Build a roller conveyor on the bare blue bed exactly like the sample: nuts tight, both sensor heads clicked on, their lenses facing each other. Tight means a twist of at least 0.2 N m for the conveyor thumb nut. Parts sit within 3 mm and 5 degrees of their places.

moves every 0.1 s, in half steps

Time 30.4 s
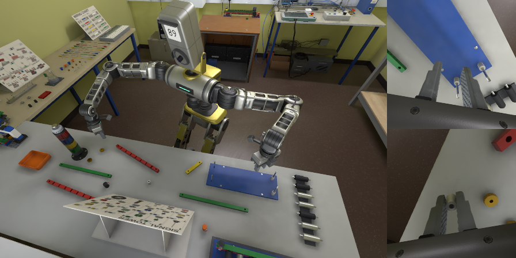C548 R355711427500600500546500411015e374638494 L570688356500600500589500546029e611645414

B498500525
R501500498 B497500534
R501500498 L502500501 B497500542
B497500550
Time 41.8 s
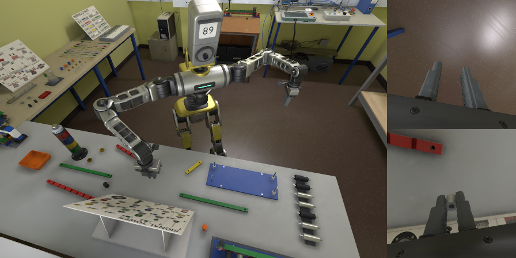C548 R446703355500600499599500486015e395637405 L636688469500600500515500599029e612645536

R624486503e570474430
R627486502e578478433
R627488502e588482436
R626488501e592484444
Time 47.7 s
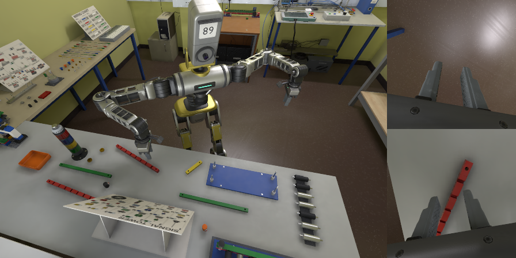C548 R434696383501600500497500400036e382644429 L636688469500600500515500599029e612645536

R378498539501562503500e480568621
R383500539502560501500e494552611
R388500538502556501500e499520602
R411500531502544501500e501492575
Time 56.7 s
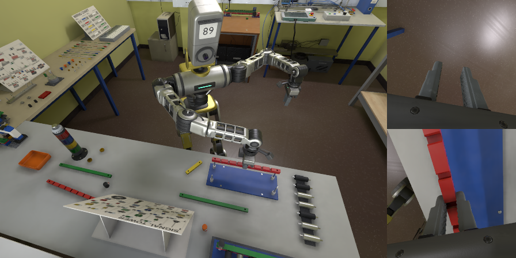C548 R558702367500600500477500403016e489638386 L636688469500600500515500599029e612645536

R500510500
R500510500
R500506500
hold
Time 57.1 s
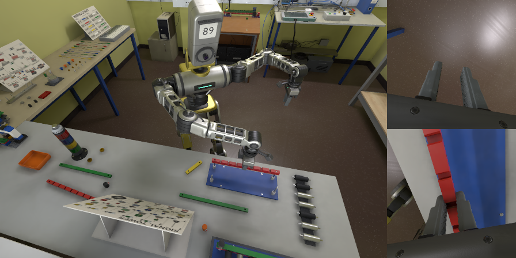C548 R558704367499600500477500403016e489640386 L636688469500600500515500599029e612645536

hold
R499520502
R499540502
R500542500
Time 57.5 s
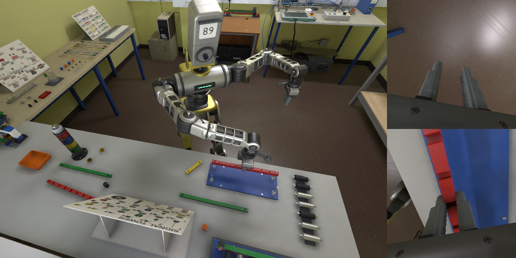C548 R557709367500600500477500403016e489642386 L636688469500600500515500599029e612646536

R500532500
R500516500
R500504500
hold
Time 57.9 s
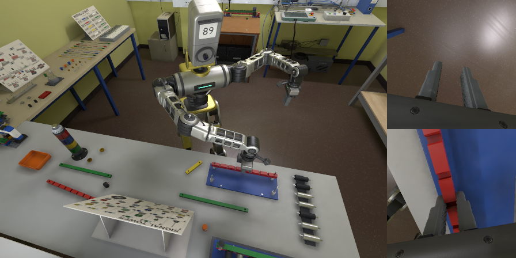C548 R557713367500600500477500403016e490644387 L636688469500600500515500599029e612645536

hold
R500500500500500500512
hold
hold
hold
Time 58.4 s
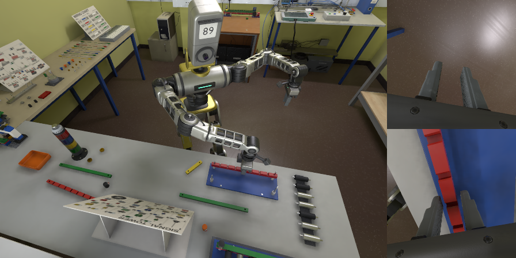C548 R558713367500600500477500403028e490644387 L636688469500600500515500599029e612645536

R497490501
R496468500
R471456499
R429458497e420456466
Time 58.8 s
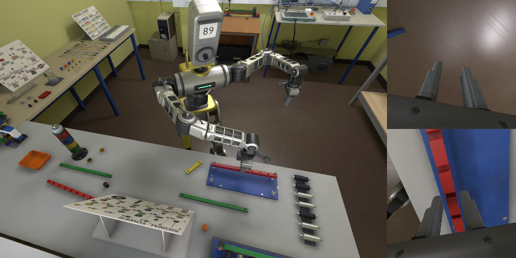C548 R555707367499600500477500403028e486641384 L636688469500600500515500599029e612645536

R398468495
R382482494
R375490494
R374492496
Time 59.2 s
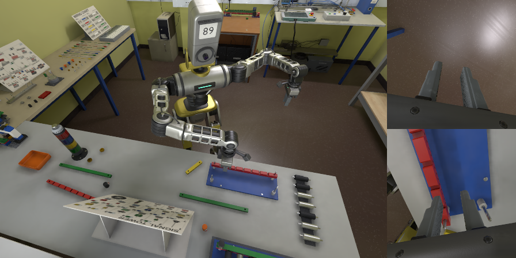C548 R530702366500600499477500403028e460633378 L636688469499600500515500599029e612646536

R374494496
R373496493
R372496495
R374496496e383492535
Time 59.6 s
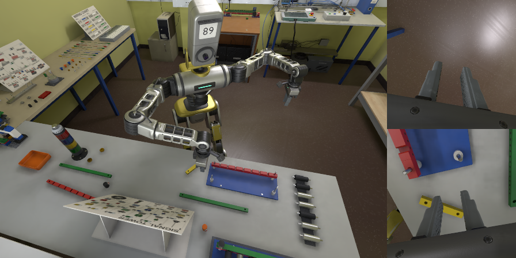C548 R502701365500600500477500403028e433632380 L636688469500600500515500599029e612646536

R375496494
R375496494
R372498495
R375496494
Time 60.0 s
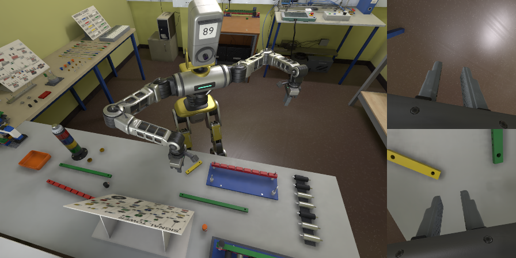C548 R474700364500600500477500403028e409633392 L636688469500600500515500599029e612646536

R377496495
R375496494
R375496494
R376494493
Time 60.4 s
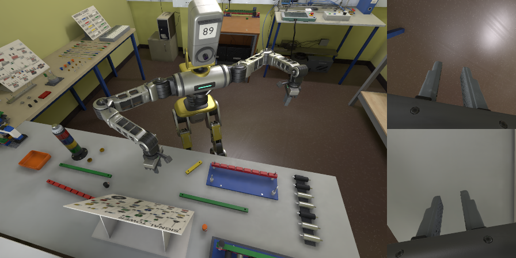C548 R450699363500600500477500403028e391638409 L636688469500600500515500599029e612646536

R375494494
R375496494
R378496494
R377496495
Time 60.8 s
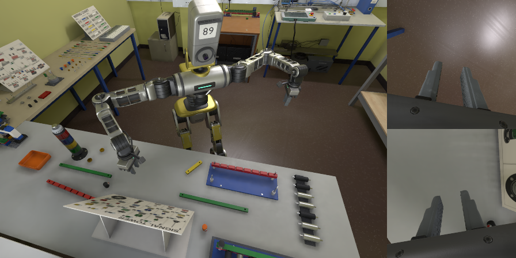C548 R422698362500600500477500403028e383642424 L636688469500600500515500599029e612646536

R377496495
R379496495
R398496495
R428498496
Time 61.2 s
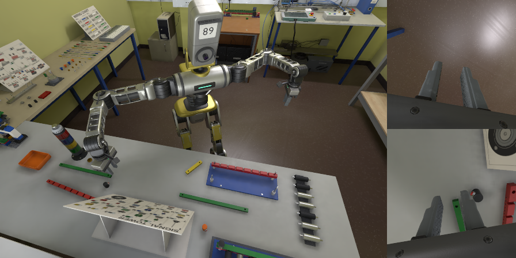C548 R393697361500600500477500403028e381644432 L636688469500600500515500599029e612646536

R457498497
R482500499
hold
hold
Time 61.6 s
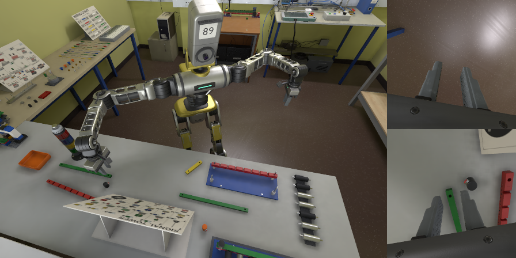C548 R387697360500600500477500403028e381644432 L636688469500600500515500599029e612646536

hold
hold
B500500499
B500500489
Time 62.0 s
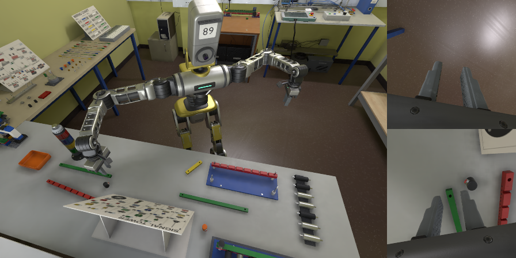C548 R387697361500600500476500403028e381644432 L636688468500600500515500599029e613646536

B500500473
R499500502 L499500497 B500500456
R496500502 B500500446
B500500443
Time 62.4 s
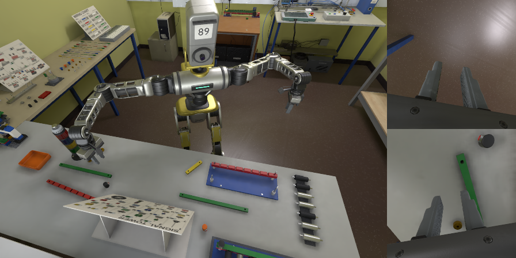C548 R371697378500600500463500407028e376644448 L633688449500600500529500596029e619646522

R500500500500502500500 L500500500 B500500447
B500500459
R501500498500500500500 B500500476
L501500503 B503500495
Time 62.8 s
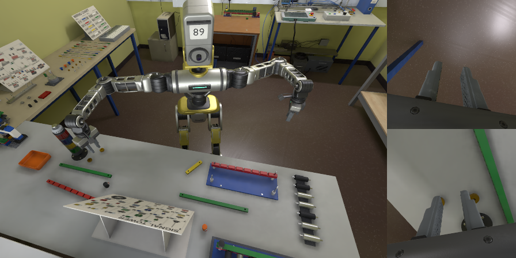C548 R361697393500600500453500412028e373644464 L629688436500600500539500592029e623646506

R504500498 B515500510
R502500497 B531501520
B544501527
L501502498 B550501531
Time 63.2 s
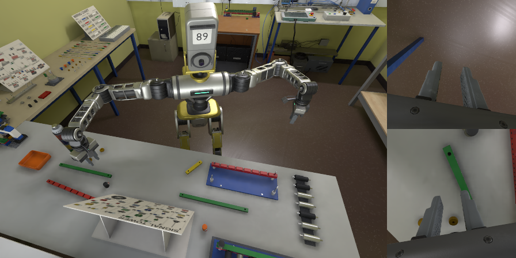C548 R369697368500600500459500409028e375644445 L633688430500600500533500595029e622646501

R501500498 B549501530
B541501525
R501500503 B527501517
R499498506 L499498502 B511500507
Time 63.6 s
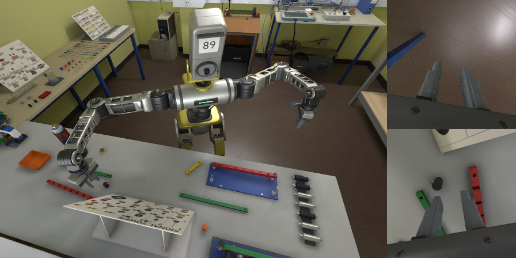C548 R378697343500600501465500406028e379644417 L638688423500600500526500597029e622646493

hold
hold
hold
hold
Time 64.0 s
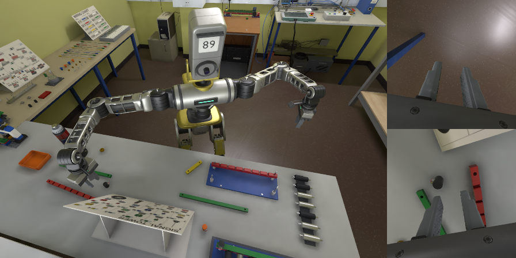C548 R378697345500600500465500406028e379644417 L637688423500600500526500597029e622646492

hold
R477498500
R448494501500500500508
R416490500500498500500
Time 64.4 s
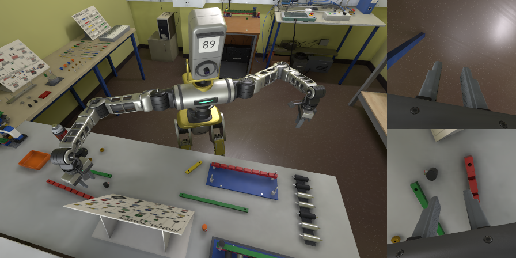C548 R370696345500600500465500406036e379644416 L637688423500600500526500597029e622646492

R391486499
R385486501500498500500
R390486501
R408488501
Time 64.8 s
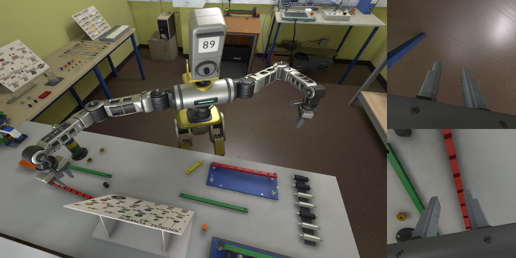C548 R345693345501600500466500406036e381642409 L637688423500600500526500597029e622646492

R433490499501498503500
R462494498
R487498499
hold
